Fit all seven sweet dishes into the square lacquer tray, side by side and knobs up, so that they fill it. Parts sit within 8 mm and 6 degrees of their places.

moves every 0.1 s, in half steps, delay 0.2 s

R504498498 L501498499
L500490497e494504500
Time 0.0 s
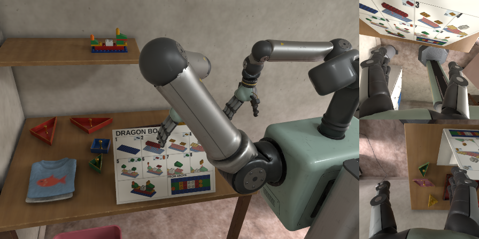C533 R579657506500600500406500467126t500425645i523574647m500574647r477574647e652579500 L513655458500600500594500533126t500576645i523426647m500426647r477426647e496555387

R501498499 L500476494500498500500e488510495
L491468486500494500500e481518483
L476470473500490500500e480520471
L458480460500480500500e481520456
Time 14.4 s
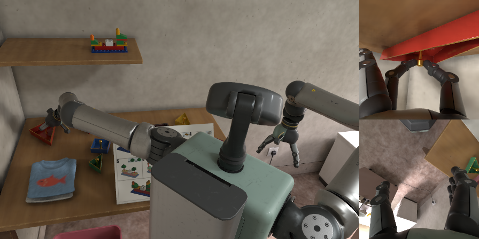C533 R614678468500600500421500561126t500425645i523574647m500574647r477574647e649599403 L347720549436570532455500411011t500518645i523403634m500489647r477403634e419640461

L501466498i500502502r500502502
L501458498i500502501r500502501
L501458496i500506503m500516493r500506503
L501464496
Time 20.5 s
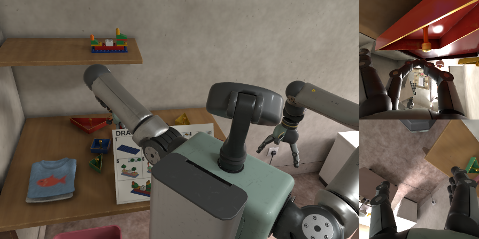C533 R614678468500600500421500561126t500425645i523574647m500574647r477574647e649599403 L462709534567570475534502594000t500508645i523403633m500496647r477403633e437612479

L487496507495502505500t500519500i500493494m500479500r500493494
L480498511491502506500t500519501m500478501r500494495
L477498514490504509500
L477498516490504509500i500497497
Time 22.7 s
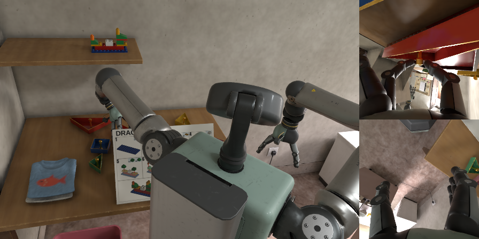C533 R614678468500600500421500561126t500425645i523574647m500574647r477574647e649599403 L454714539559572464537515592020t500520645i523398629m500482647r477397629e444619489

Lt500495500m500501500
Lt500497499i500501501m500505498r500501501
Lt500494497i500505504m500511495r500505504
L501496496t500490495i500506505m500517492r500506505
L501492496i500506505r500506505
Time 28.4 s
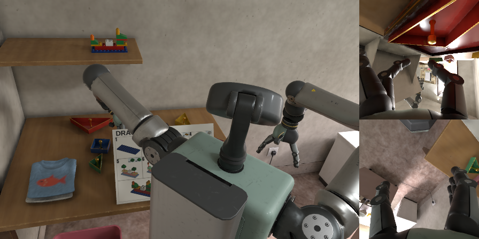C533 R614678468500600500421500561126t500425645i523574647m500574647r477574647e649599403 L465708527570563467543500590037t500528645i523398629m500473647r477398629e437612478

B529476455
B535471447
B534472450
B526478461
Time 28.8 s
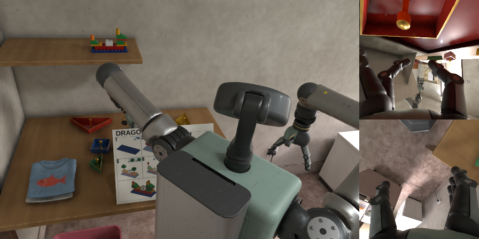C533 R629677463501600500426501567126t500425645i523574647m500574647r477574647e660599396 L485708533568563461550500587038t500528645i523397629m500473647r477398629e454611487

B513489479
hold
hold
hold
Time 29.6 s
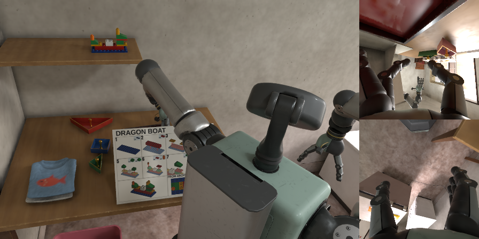C533 R652677454500600500434501575126t500425645i523574647m500574647r477574647e675599384 L517708541562563454560500580038t500529645i523397629m500473647r477398629e481612498

hold
hold
L489500492
L474502484
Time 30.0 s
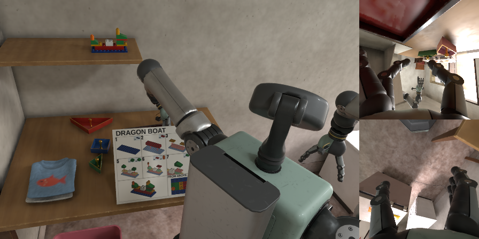C533 R653678454500600500434500575126t500425645i523574647m500574647r477574647e675599384 L518708541562563454560500580038t500529645i523397629m500473647r477398629e481612498

L454504478
L438508472
L420510468
L411510463
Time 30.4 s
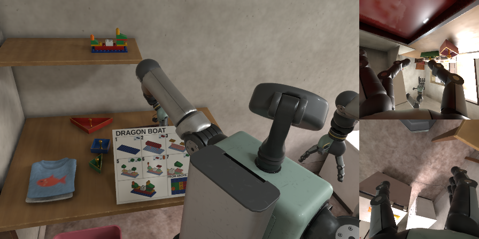C533 R653678454500600500434500575126t500425645i523574647m500574647r477574647e675599384 L513709538562563454560500580038t500529645i523397629m500473647r477398629e479611497

L406510461
L401508461504502503500
L400506464513504505500
L404502467524506508500
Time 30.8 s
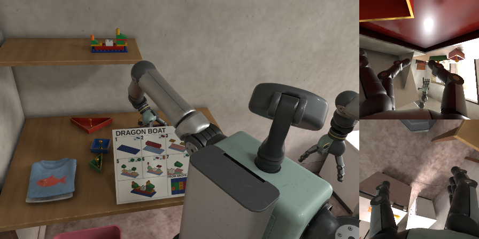C533 R653678454500600500434500575126t500425645i523574647m500574647r477574647e675599384 L494711531562563454559500580038t500529645i523397629m500473647r477398629e475612494

L405498468532508511500
L406496470536512514500
L405496475537512517500
L404494480537512517500
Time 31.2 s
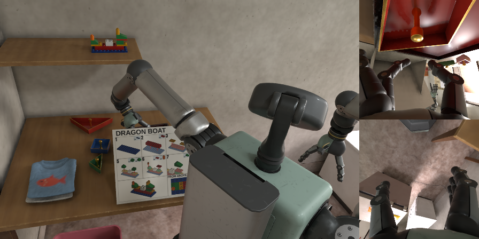C533 R653678454500600500434500575126t500425645i523574647m500574647r477574647e675599384 L472713525557573463563490577038t500529645i523397629m500473647r477398629e473608489

L404490485537514517500
L405490488536514518500
L406488499535514521500
L408486511535516521500
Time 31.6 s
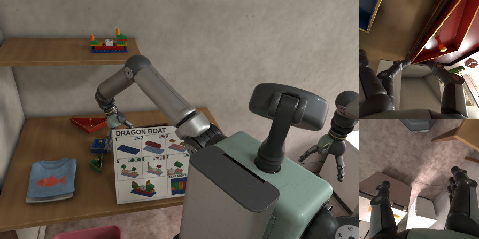C533 R653678454500600500434500575126t500425645i523574647m500574647r477574647e675599384 L451712521545587481572478566038t500529645i523397629m500473647r477398629e472602483

L409486524535516521500
L414488533533514522500
L422488545534514524500
L429488555532516525500
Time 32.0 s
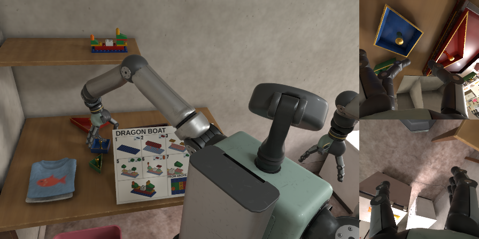C533 R653678454500600500434500575126t500425645i523574647m500574647r477574647e675599384 L430710524530596500582474550038t500529645i523397629m500473647r477398629e469601479

L436488565531516527500
L442488573531516527500
L448490576531514527500
L453490578529514528500
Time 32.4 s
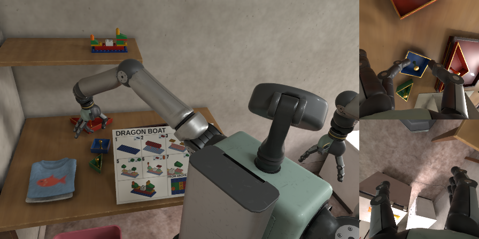C533 R653678454500600500434500575126t500425645i523574647m500574647r477574647e675599384 L412707539511597523593481532038t500529645i523397629m500473647r477398629e466606479

L457492581527514527500
L460494582523512524500
L466498572517506516500
L475498559511502508500
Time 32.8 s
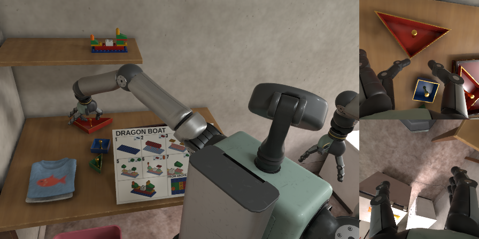C533 R653678454500600500434500575126t500425645i523574647m500574647r477574647e675599384 L403705555498592540598493520038t500529645i523397629m500473647r477398629e465611481

L483500542504500505500
L491500527504500503500
L497498512
hold
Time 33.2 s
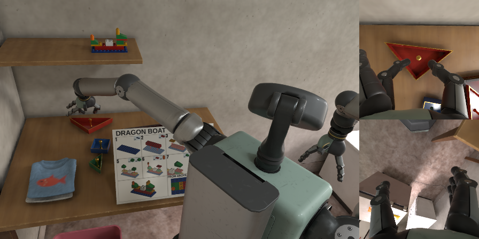C533 R653678454500600500434500575126t500425645i523574647m500574647r477574647e675599384 L397706568493588547599500516038t500529645i523397629m500473647r477398629e463623485

hold
hold
hold
L501512497t500496500m500505500
L501526497t500495500m500506500
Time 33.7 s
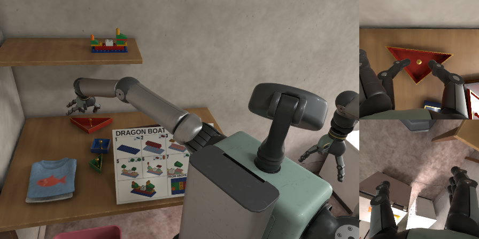C533 R653678454500600500434500575126t500425645i523574647m500574647r477574647e675599384 L396706570492587548599500516038t500529645i523397629m500473647r477398629e463625485

L502536499t500495500m500506500
L501542497t500495500m500506500
L503542496t500495500m500506500e495528498
L503536496t500495500m500506500e494522496
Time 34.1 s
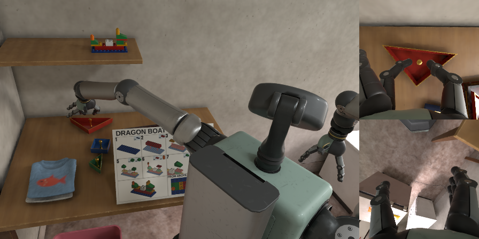C533 R653678454500600500434500575126t500425645i523574647m500574647r477574647e675599384 L396711570492587548599500516029t500525645i523397629m500478647r477398629e462629486

L503524496t500495500m500506500e496516497
L500512496t500495500m500506500e498512501
Lt500495500m500506500e500506500
Lt500499500m500502499
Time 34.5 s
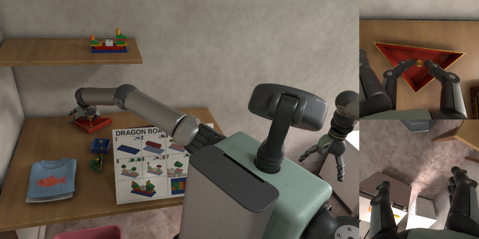C533 R653677454500600500434500575126t500425645i523574647m500574647r477574647e675599384 L397719570492587548599500516017t500519645i523397629m500485647r477398629e461633485

Lt500496498i500501501m500508496r500501501
Lt500492496i500506505m500514493r500505504
Lt500489495m500517492r500506505
Lt500490496i500506505r500506505
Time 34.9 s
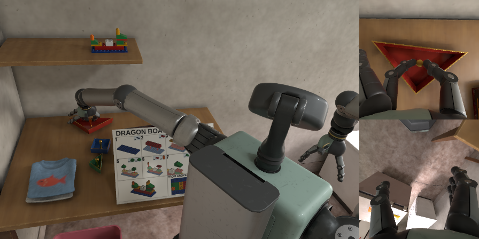C533 R653678454500600500434500575126t500425645i523574647m500574647r477574647e675599384 L396720570492587548599500516012t500517645i523398629m500487647r477398629e461633485

L503488496i500506505r500506505
L503478496i500507505r500507505
L500466496i500507505r500507505
L500458496i500507504r500507504
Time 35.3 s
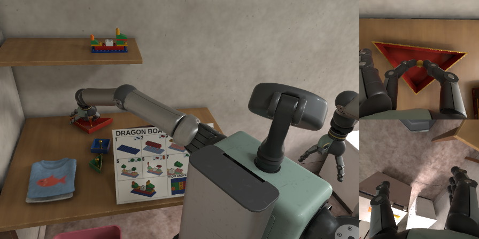C533 R653678454500600500434500575126t500425645i523574647m500574647r477574647e675599384 L397719570492587548599500516010t500516644i523404635m500488646r477405635e461633485

L501458497i500507504r500507504
L501462497i500507504m500516493r500507504
L501476497i500507504r500507504
hold
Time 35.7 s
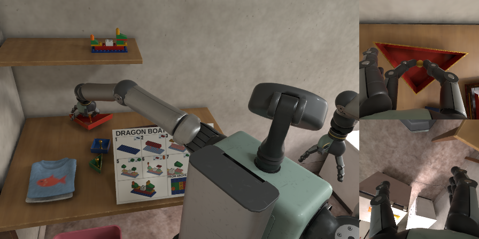C533 R653678454500600500434500575126t500425645i523574647m500574647r477574647e675599384 L397712570492587548599500516010t500516644i523413641m500488646r477413641e462627484

hold
hold
hold
L510492484e499478489
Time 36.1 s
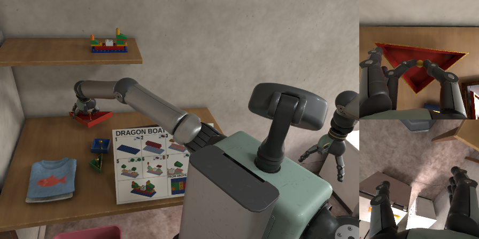C533 R653678454500600500434500575126t500425645i523574647m500574647r477574647e675599384 L397709570492587548599500516010t500516644i523420644m500488646r477420644e462626484

L521486470e501452479
L534478455e507428474
L546476440e514414469
L558474427500494500500e523404460
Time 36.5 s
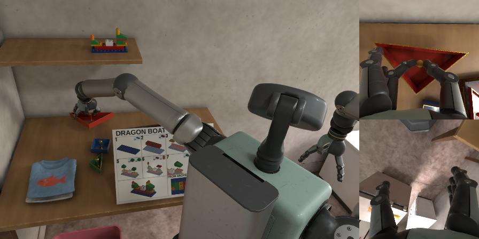C533 R653678454500600500434500575126t500425645i523574647m500574647r477574647e675599384 L399708566492587548599500516010t500516644i523420644m500488646r477420644e462620481

L565474424500486500500e531404458
L565476428499466498500
L558482436499444498500
L553488445499434498500
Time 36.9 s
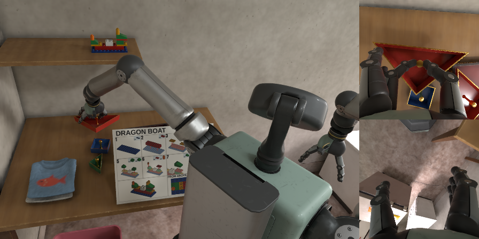C533 R653678454500600500434500575126t500425645i523574647m500574647r477574647e675599384 L412703551487587548597501525010t500516644i523420644m500488646r477420645e467599473

L550490451499430498500
L547494455498430501500
L548498457498430501500
L551500459499428498500
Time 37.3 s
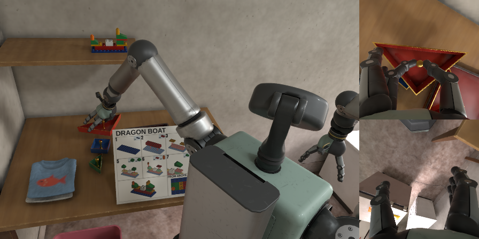C533 R653678454500600500434500575126t500425645i523574647m500574647r477574647e675599384 L423701540467587536573500568010t500516644i523420644m500488646r477420645e477584469

L552500466500428500500
L555502471500426500500
L558502478499426498500
L560498482497428499500
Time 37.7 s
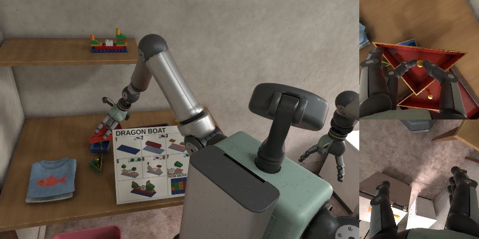C533 R653678454500600500434500575126t500425645i523574647m500574647r477574647e675599384 L434701532453587514528500596010t500516644i523420644m500488646r477420645e485580474

L561494484498428501500
L561490488500428500500
L562488490499428498500
L562486490499428498500
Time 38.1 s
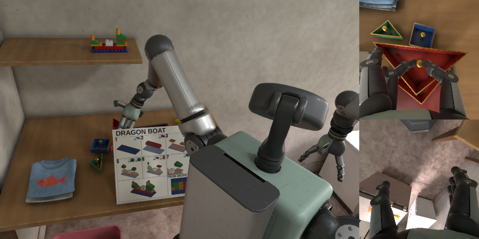C533 R653678454500600500434500575126t500425645i523574647m500574647r477574647e675599384 L447700527452587487476500597010t500516644i523420644m500488646r477420645e489583483

L558486492499428498500
L558484492499428498500
L558484492499428498500e507524528
L558486492499428498500e513516523
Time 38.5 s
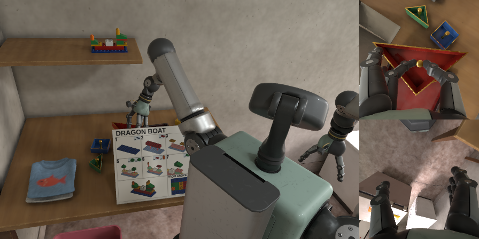C533 R653678454500600500434500575126t500425645i523574647m500574647r477574647e675599384 L460697525465587465429500571010t500516644i523420645m500488646r477420645e491588489

L558490492499428498500e513510518
L558496492499430498500e497510508
L558502492500430500500e481512498
L558512492502430499500e461522488
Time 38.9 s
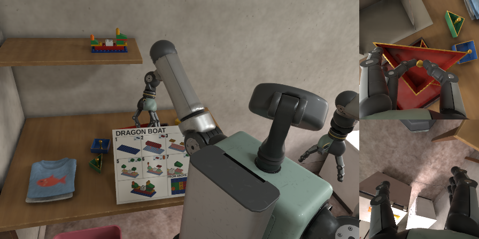C533 R653678454500600500434500575126t500425645i523574647m500574647r477574647e675599384 L474695524489587452403501524010t500516644i523420645m500488646r477420645e493591493

L554524492501434497500e439534481
L540540492499448498500
L528550493500464500500
L516544497500480500500
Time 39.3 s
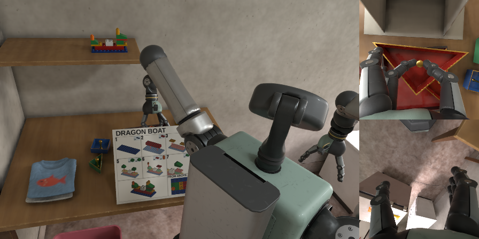C533 R653678454500600500434500575126t500425645i523574647m500574647r477574647e675599384 L486699523513587452403501475010t500516644i523420644m500488646r477420645e484595490

L508528498
L501512497
L501502497502500499500
hold
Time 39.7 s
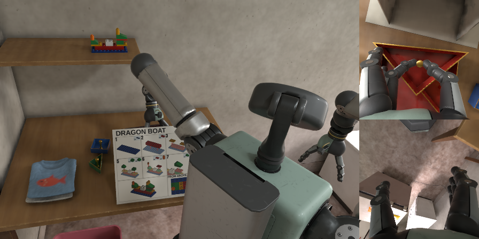C533 R653678454500600500434500575126t500425645i523574647m500574647r477574647e675599384 L489708522519587454407501463010t500516644i523420644m500488646r477420645e477603489

hold
hold
hold
L496498500499502498500
L492500502498502496500
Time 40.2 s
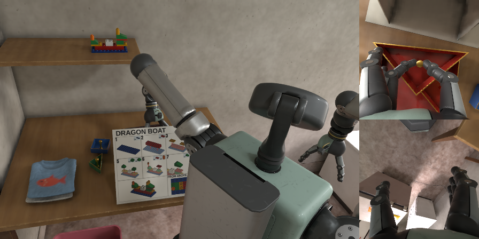C533 R653678454500600500434500575126t500425645i523574647m500574647r477574647e675599384 L489708522520587454407501463010t500516644i523420644m500488646r477420645e476603489

L495504498
L498506496
L501512497
L501518497
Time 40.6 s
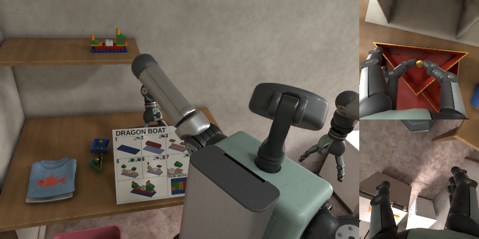C533 R653678454500600500434500575126t500425645i523574647m500574647r477574647e675599384 L488709523521586453407502463010t500516644i523420644m500488646r477420645e477604490

L499522498
L498522496
L500518496
L499516494
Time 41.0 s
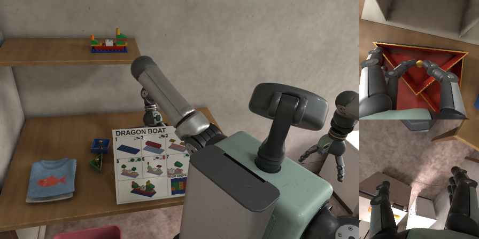C533 R653678454500600500434500575126t500425645i523574647m500574647r477574647e675599384 L488713523520586453407502463010t500516644i523420644m500488646r477420645e476607492

L497512495
L498508496
L499502498t500490496i500501500m500515494r500501500
hold
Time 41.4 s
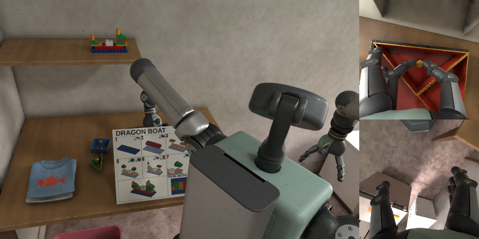C533 R653678454500600500434500575126t500425645i523574647m500574647r477574647e675599384 L488717522521586453407502463010t500516644i523420644m500488646r477420645e475609492

hold
L500500496t500495498m500508497
L500502496t500501500m500501500
Lm500499500
L499500498t500501500
L499496498t500501500m500499500
L499492498t500501500
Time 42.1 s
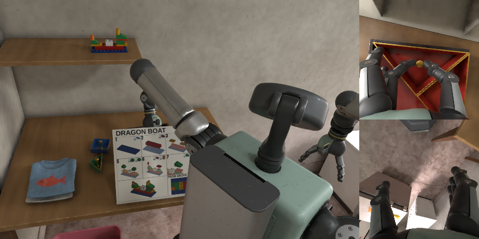C533 R653678454500600500434500575126t500425645i523574647m500574647r477574647e675599384 L488718522520586454407502463013t500517644i523421645m500487647r477421645e475609492

L499482498t500505500i500498499m500495499r500498499
L500470496t500509500i500489494m500490499r500489494
L497466486t500511500i500483490m500488500r500483490
L494470474t500508500i500484490r500484490
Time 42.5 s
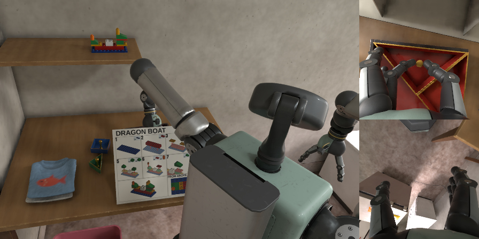C533 R653678454500600500434500575126t500425645i523574647m500574647r477574647e675599384 L488716523521586454407503463016t500519644i523421644m500485647r477421644e475608492

L484484457502500499500t500504500i500488491r500488491
L470498443i500492494r500492494
L450508447505500502500i500495496r500495496
L431510458509502505500i500497497r500497497
